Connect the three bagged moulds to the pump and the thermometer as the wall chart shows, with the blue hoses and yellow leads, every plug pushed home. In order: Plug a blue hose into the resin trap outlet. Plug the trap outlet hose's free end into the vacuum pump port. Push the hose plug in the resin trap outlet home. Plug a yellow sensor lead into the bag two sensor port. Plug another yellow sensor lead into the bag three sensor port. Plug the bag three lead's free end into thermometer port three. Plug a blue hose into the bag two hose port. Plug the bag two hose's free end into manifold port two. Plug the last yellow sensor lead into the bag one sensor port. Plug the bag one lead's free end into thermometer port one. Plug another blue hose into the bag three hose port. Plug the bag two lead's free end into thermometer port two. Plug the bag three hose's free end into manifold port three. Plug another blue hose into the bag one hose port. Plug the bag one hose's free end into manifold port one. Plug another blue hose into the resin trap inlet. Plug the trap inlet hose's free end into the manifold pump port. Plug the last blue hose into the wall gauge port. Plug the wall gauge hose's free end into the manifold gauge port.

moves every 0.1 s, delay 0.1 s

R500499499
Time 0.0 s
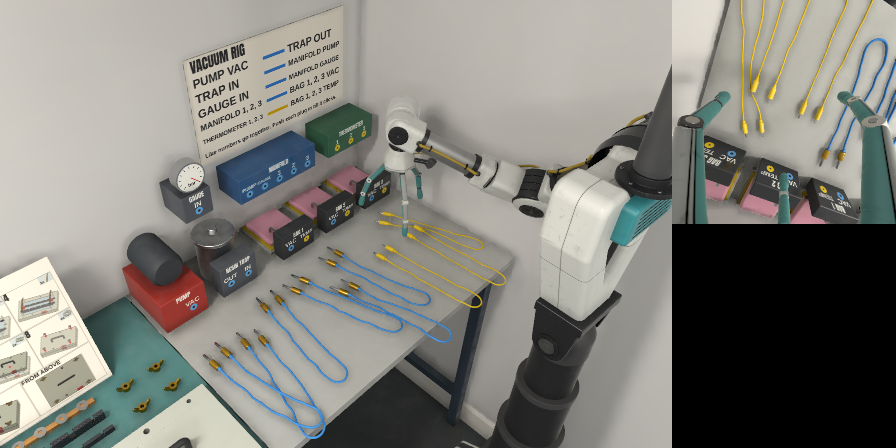C540 R542744556500600496423498436175t500404700i583548700m417548700e620704519

B500504501
B499513504
B498527508
B496540513
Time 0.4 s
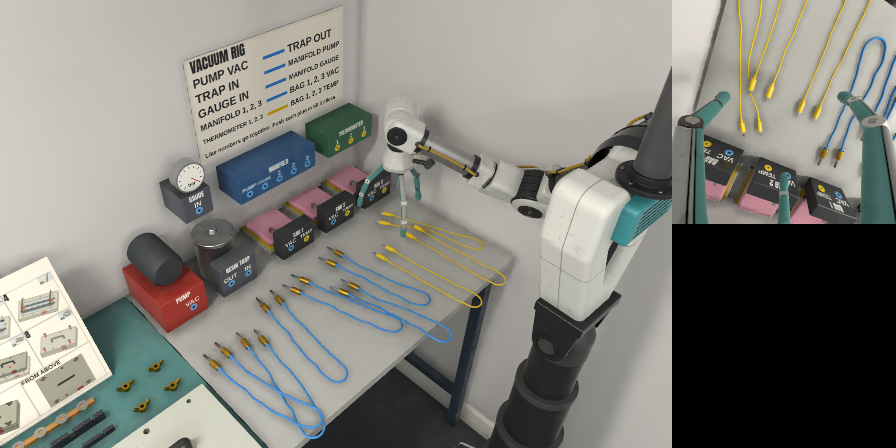C540 R540745554500600496424497436175t500404700i583548700m417548700e618704518

B495552516
B494560519
R497498495 B494565520
B493566521
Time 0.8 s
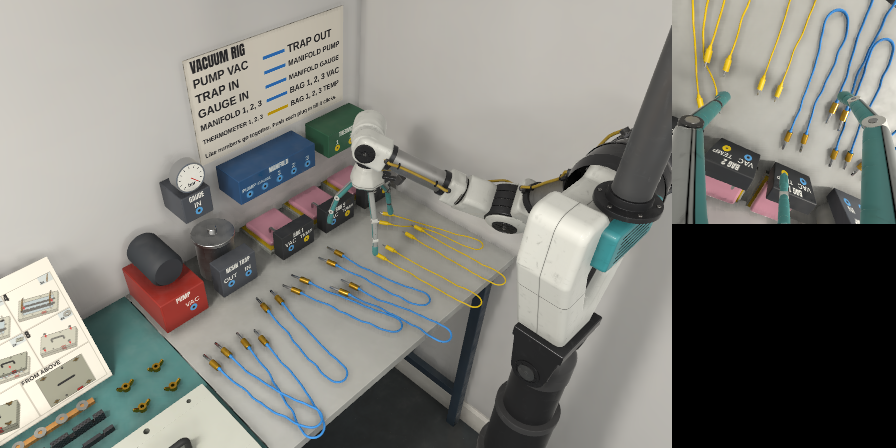C540 R517744534500600496427498432175t500404700i583548700m417548700e599704504

B493564521
B494560520
B495553517
B496543514
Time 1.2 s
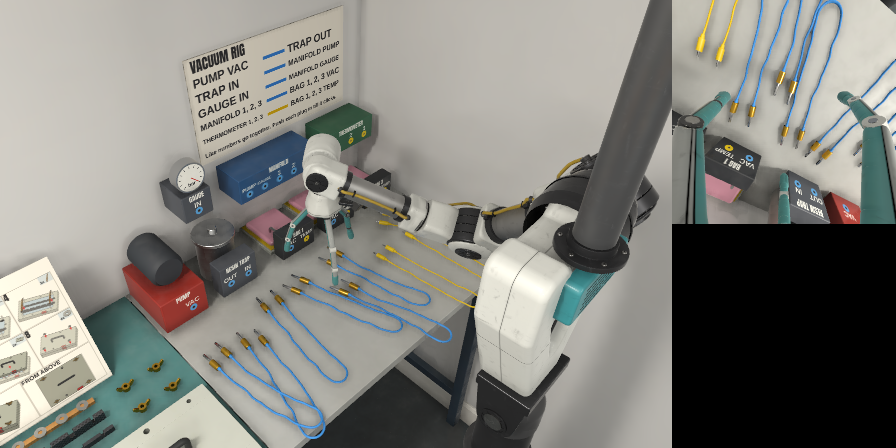C540 R492744508501600497431498428175t500404700i583548700m417548700e577704484

B497531510
B498518506
hold
hold
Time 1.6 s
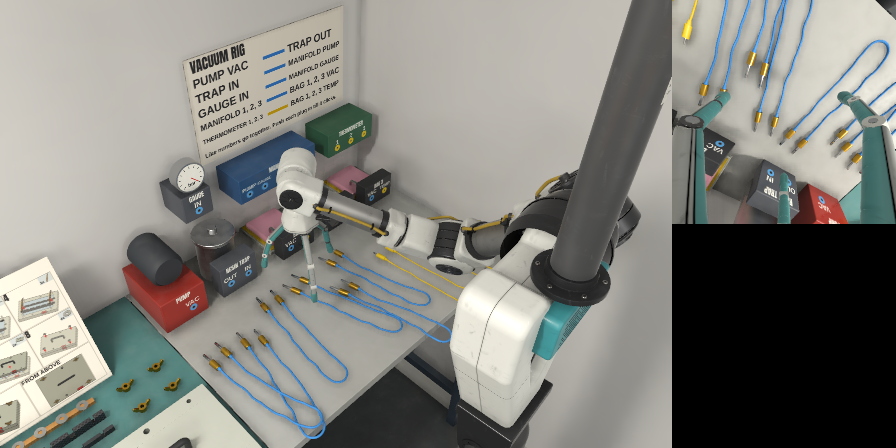C540 R482744497501600497433498426175t500404700i583548700m417548700e566704473

hold
hold
hold
hold
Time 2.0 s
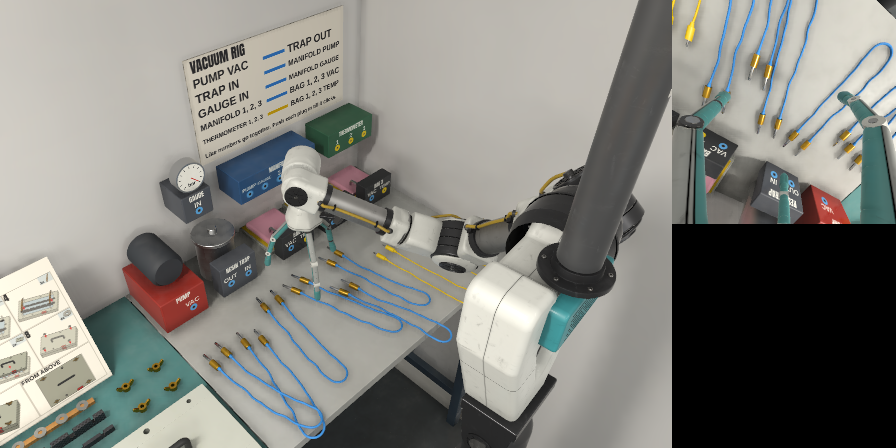C540 R484744499500600496433497426175t500404700i583548700m417548700e566704473

hold
hold
hold
hold
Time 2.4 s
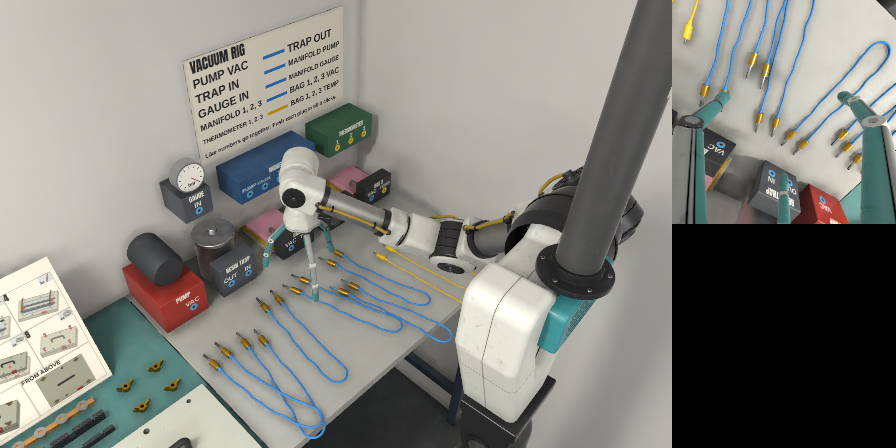C540 R483744498501600496433498426175t500404700i583548700m417548700e565704473

R499500495501502502500t500502500i498499500m502499500
R497502489503504504500t500505501i494497502m506497502e510505500
R495504483505507507500t500518504i477487506m523487506e517507500
R494505478506509509500t500503499i498499499m502499499e522508501
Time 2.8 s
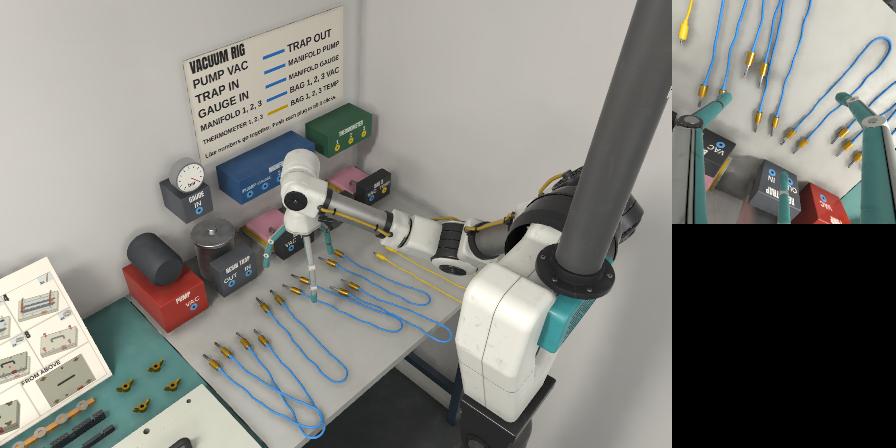C540 R482745497498600498431497428169t500408700i578545701m422545701e566705472

R493508474507510511500t500503498i500500497m500500497e522513494
R491509472507511512500t500504498i500500496m500500496
R490510470507511513500t500511500i493496499m507496499
R490509470508512513500t500511500i491495500m509495500
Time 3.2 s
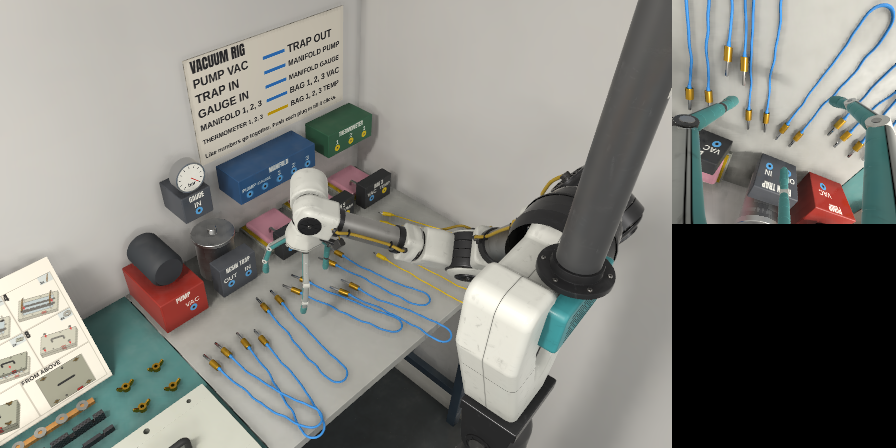C540 R479748490486599507423494436149t500419700i570540700m430540700e573709471

R490509470508512513500t500511500i490494500m510494500
R490509470508512513500t500511500i490494500m510494500
R490510470508512513500t500511500i490494500m510494500
R490510470508512513500t500511500i490494500m510494500
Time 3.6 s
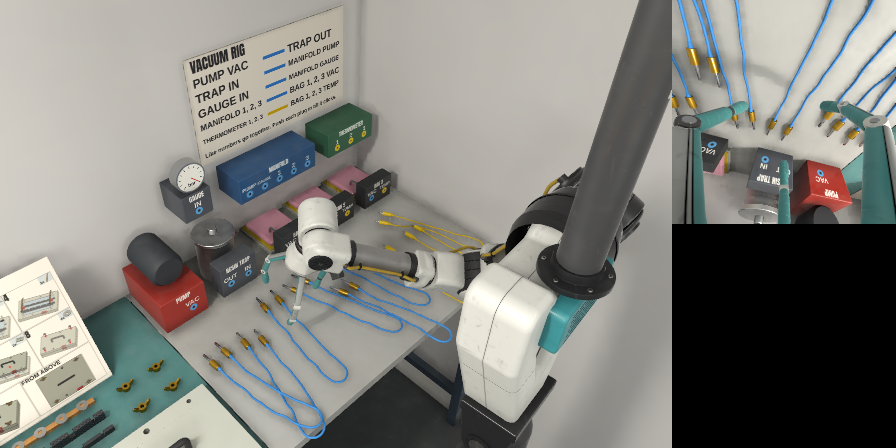C540 R475751481474595518417487446120t500434700i557533700m442533700e578716463

R490510470508512513500t500511500i490494500m510494500
R490510470508512513500t500511500i490494500m510494500
R490511470508512513500t500511500i490494500m510494500
R490511470508512513500t500512500i490494500m510494500
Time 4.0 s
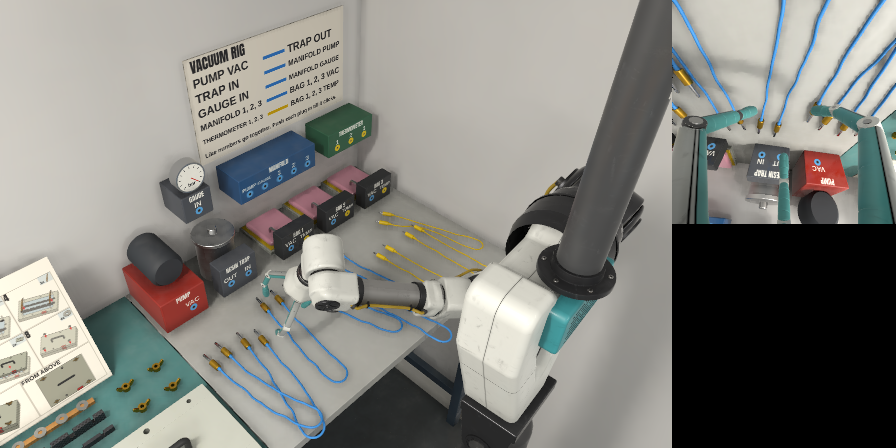C540 R471754472464588530412479457089t500449700i544525700m456525700e582721453

R490511471508512513500t500512500i490494500m510494500
R490510471508512512500t500512500i489494500m511494500
R491510473508511511500t500513500i489494500m511494500
R491508475507509510500t500513500i489494500m511494500
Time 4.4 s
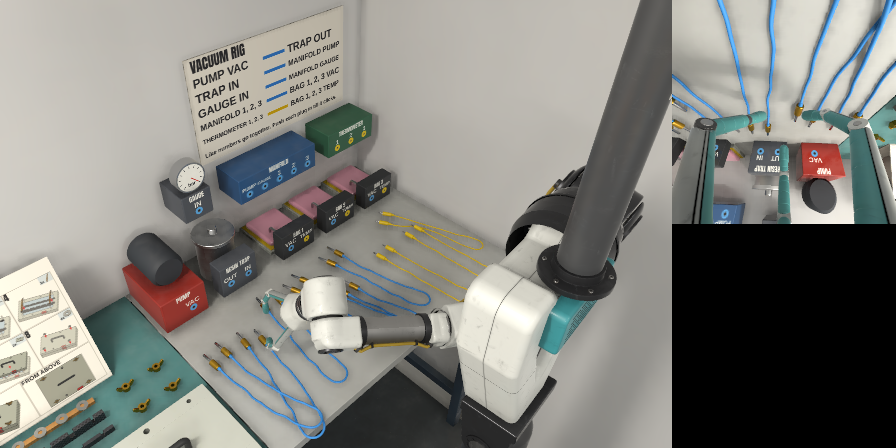C540 R467758464457579543411470467058t500465700i531518700m469518700e584725442

R492506480506507509500t500506498i493496498m507496498
R495504485504505507500t500518495i478487493m522487493
R497502491t500502500i497498500m503498500
Rt500508499i490495498m510495498
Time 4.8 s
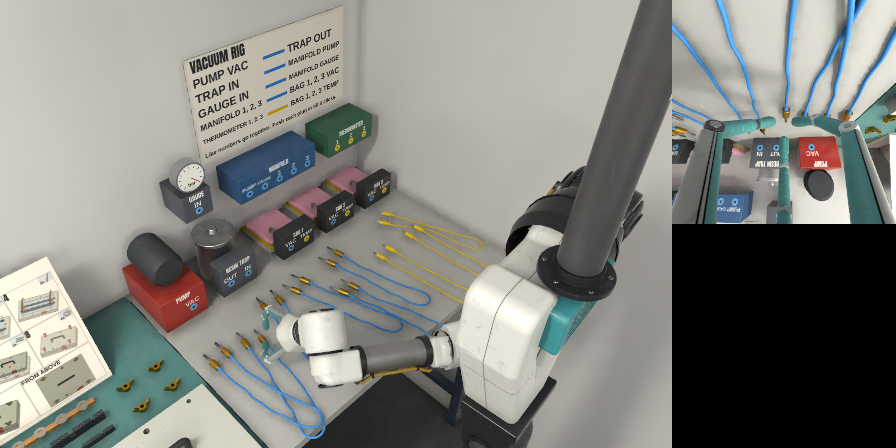C540 R465760458454572552411463472017t500484697i512507696m488507696e584727435

R499500498t500493503i509505504m491505504
hold
hold
Ri502501500m498501500
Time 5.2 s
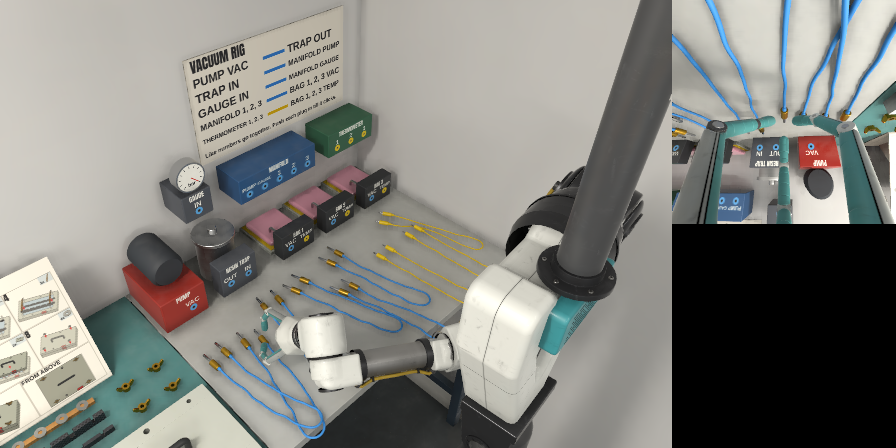C540 R464760458454572552411462473032t500478700i519511700m481511700e584727434

hold
hold
R500498498
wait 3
R499500500501501500500
R497502502t500501500
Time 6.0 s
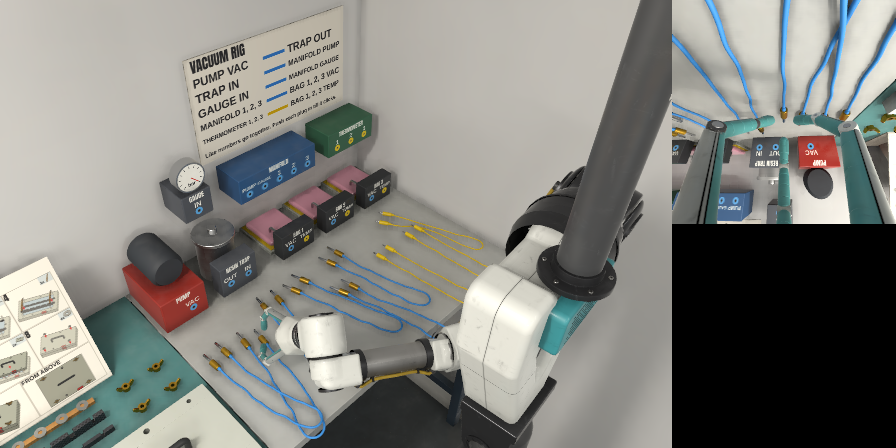C540 R464760457454572552411463473033t500477700i520511699m480511699e584727434

R495504505501502499500i499500500m501500500
R494505506t500502500i498499500m502499500
R493506507501502498500t500505499i495497499m505497499
R493508506501502498500t500502500i499499500m501499500
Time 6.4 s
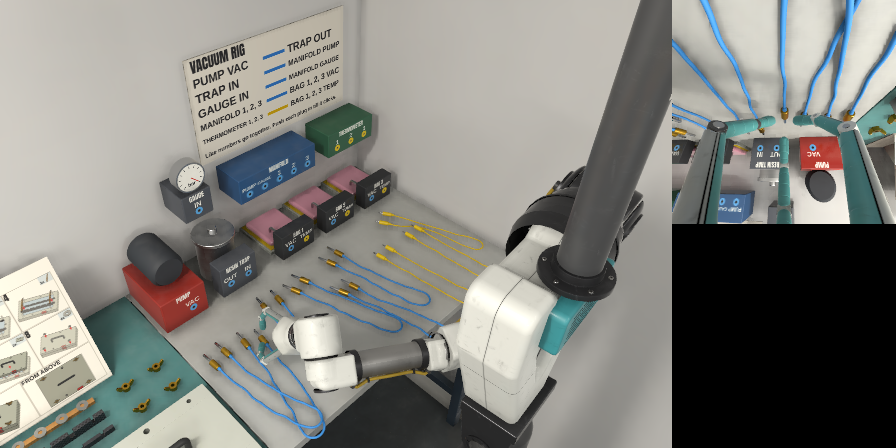C540 R463761459455572554411464474030t500479700i519511699m481511699e582727434

R493509506502502498500i499500500m501500500
R495510505502502499500
R496509504
R497509502
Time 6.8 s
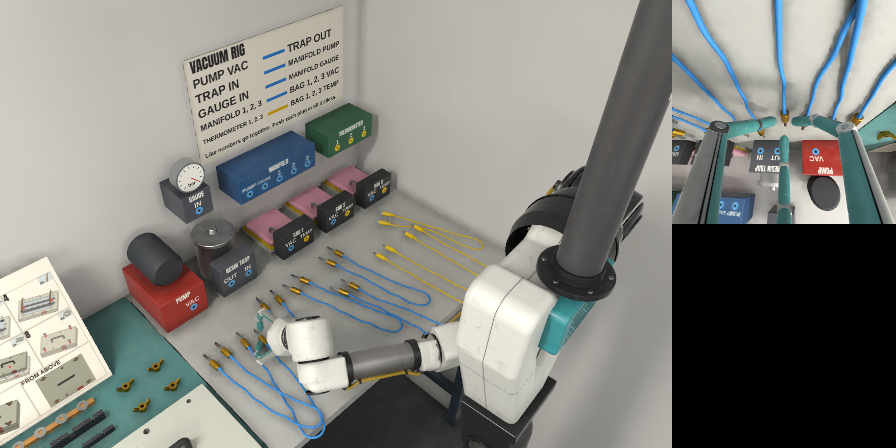C540 R461765462458571556409466475027t500480700i517510699m483510699e579727434

R498507501500500500500i500499500m500499500
R499506500
hold
R500501499
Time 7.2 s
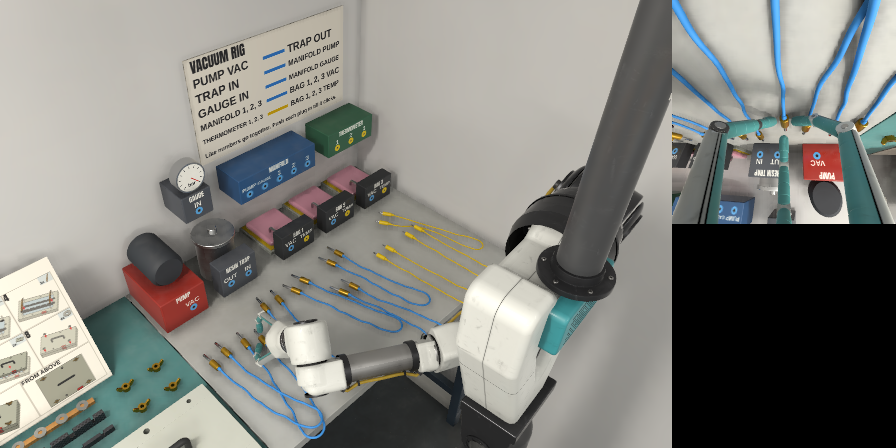C540 R460767463458571556409466476026t500480700i517509699m483509699e578726434

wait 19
R500500499
R499501498t500504499i498499500m502499500
Rt500506499i496498500m504498500
Rt500505500
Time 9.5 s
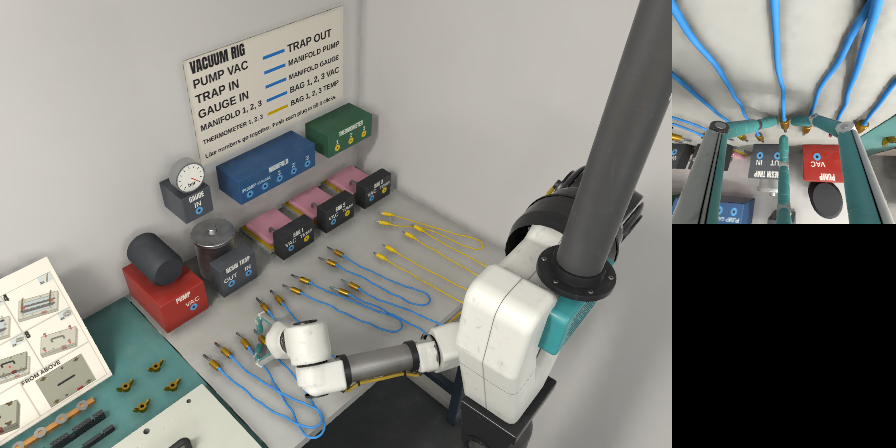C540 R460768463458571556409466476025t500481700i517509699m483509699e578726434

Rt500504500i496498500m504498500
R500499499t500505499i493496498m507496498
Rt500518493i477487490m522487490
Rt500522490i472483486m526485487
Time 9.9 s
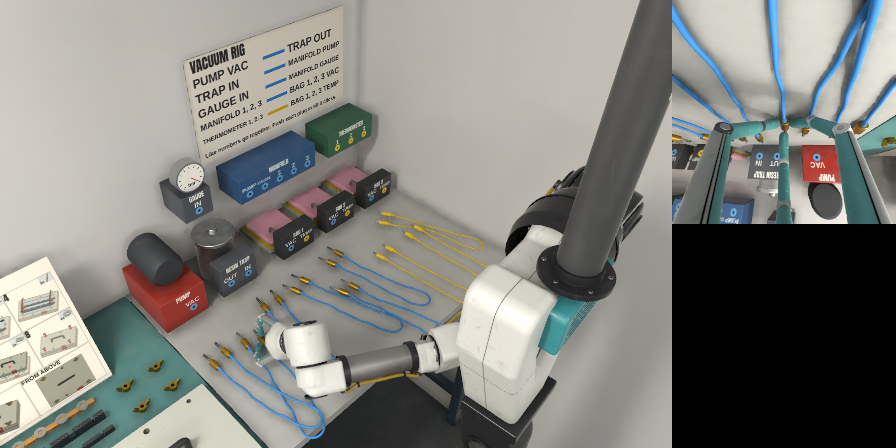C540 R460768462458571556409466476014t500487699i512508699m489506699e578726433

Rt500517492i480483489m516491492
Rt500513496i488486494m510495497
Rt500508498i495490497m504499500
Rt500496502i505496502m494504504
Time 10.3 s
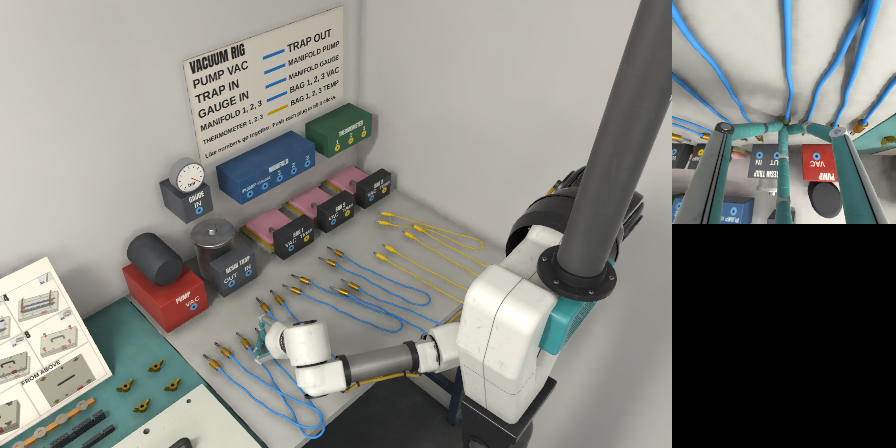C540 R460768463458571556409466476000t500492697i501507696m499499694e578726433

Rt500501500i501493500m499502502
Rt500504499i499493499m501501501
Ri499492499
Rt500504499
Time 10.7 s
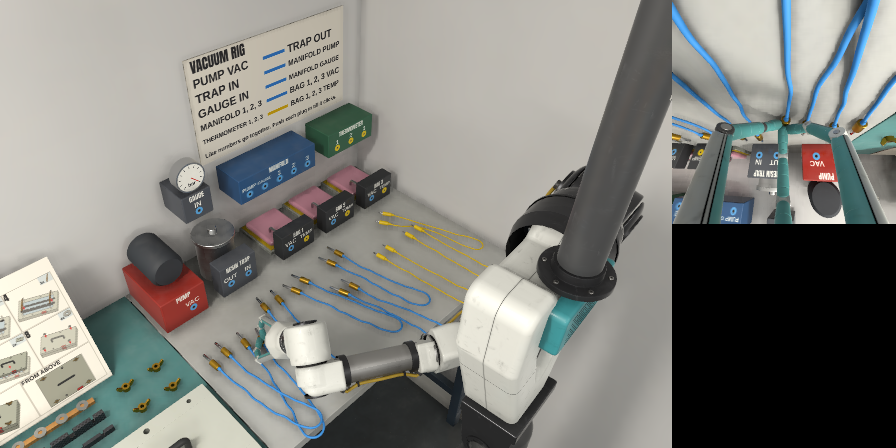C540 R460768462458571556409466475001t500490698i501508697m497499696e578726433

Rt500502499i500494500m500502501
Rt500497500i507498501m494505502
Rt500491501i513502502m487509503
Rt500490501i515503502m486510503
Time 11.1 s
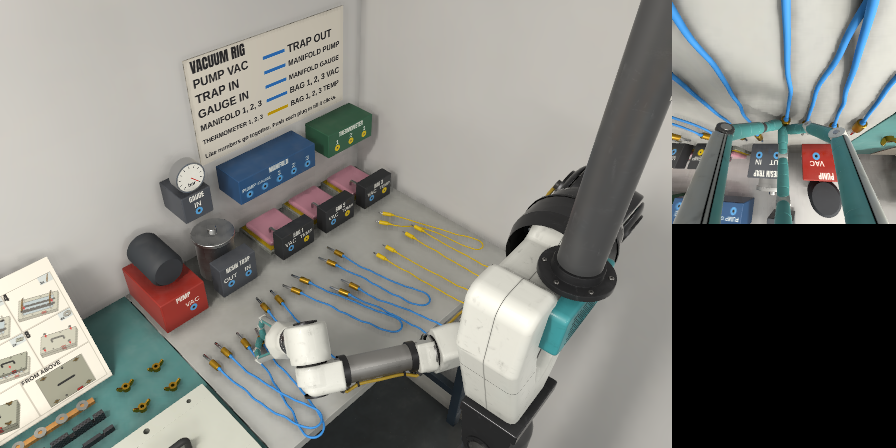C540 R460768462458571556409465475002t500489698i502508697m496500696e578726433

Ri513502502
Ri506501501
Ri502500500
hold
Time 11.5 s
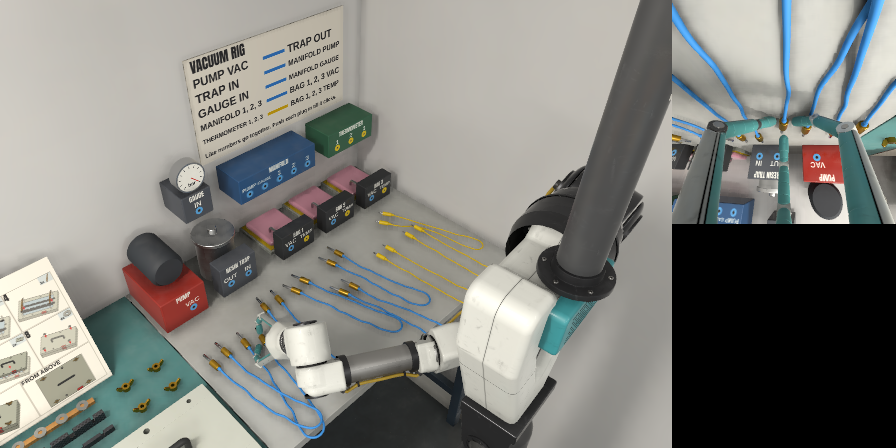C540 R460768463458571556409466476028t500479699i517510699m483510699e578726433

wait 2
R500500499500502500500t500502500i498499500m503499500
R499500499500504500500t500507498i491495497m510495497
R499501499500507500500t500516495i480488493m520488492
R498501499500508500500t500517494i480488492m521488491
R498501499500508500500t500496502i506502503m491505504
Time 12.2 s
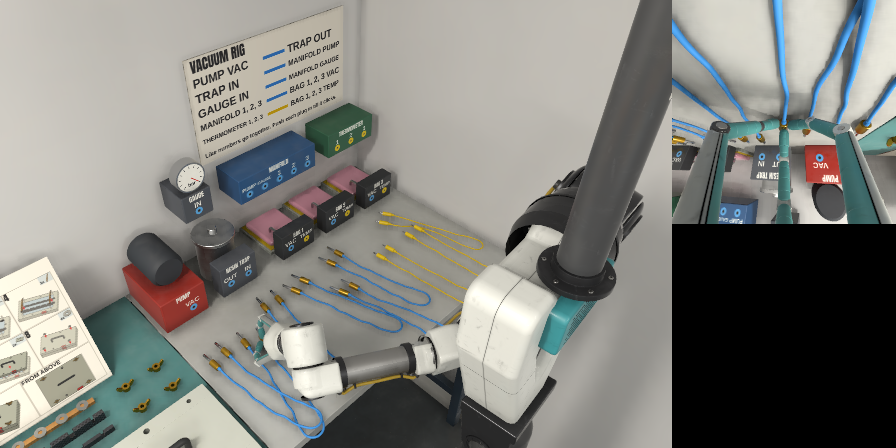C540 R460768463461571558408466480005t500487697i507507696m496502695e577726432

R499502499500506500500t500493503i511502504m486508506
Rt500493503i512502504m484509506
Ri505501501m495503501
Rm501499499
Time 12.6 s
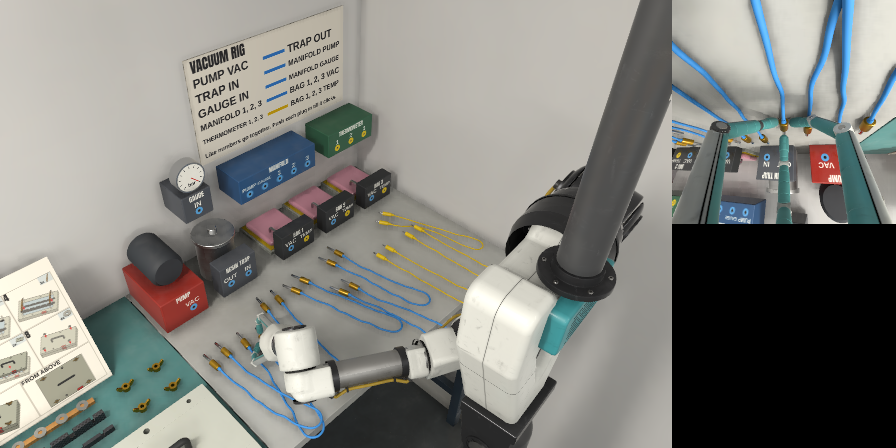C540 R459769463464571560407465486023t500483699i514508699m482510700e573726430

Rt500497501i504501501
hold
Ri505501501
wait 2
Rt500504500i498498500m504498500
Rt500505500i497498500
Rt500505500m504498500
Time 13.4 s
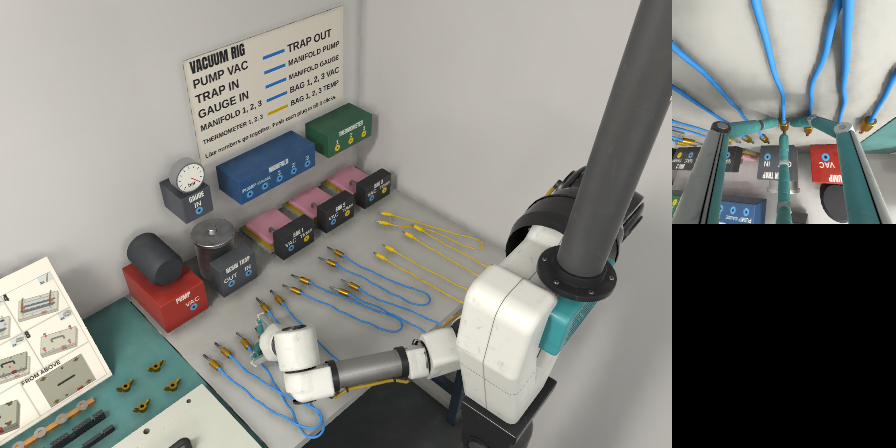C540 R459769463464571560407465486019t500485700i514508699m486508699e573726430

Rt500499500i501500500m504498500
Rt500499500m504498500
Rt500504499i496496499m503498499
Rt500508498i491494497m506496497
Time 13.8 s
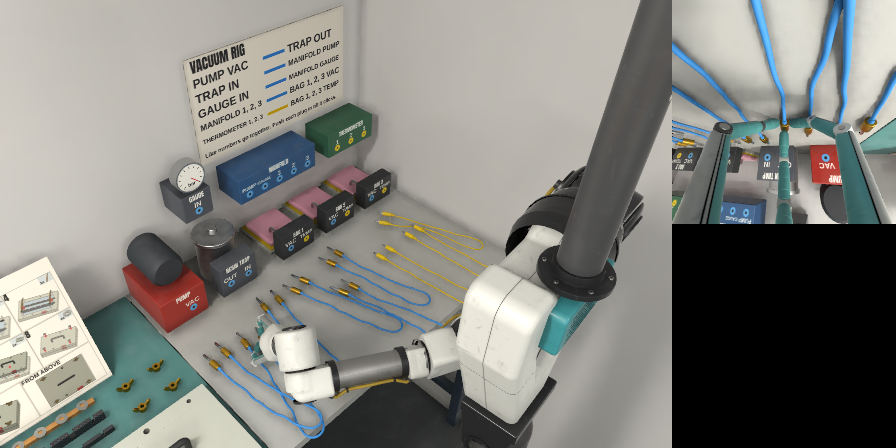C540 R459769463464571560407465486014t500486699i513509699m490506699e573726429

hold
Rm507496497
Rm506497498
Ri493493497
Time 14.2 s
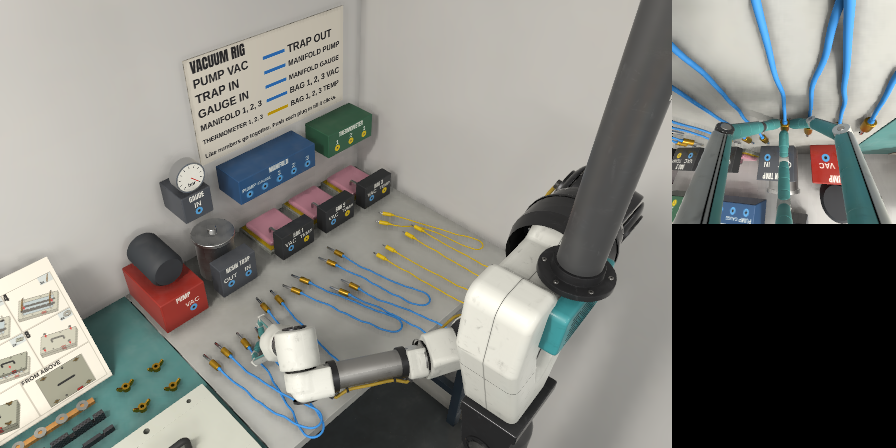C540 R459769463464571560407465486012t500488699i511509699m491505698e573726430

R500497498
R500494498
R500491498
R500488499t500505498i494493497m502500499
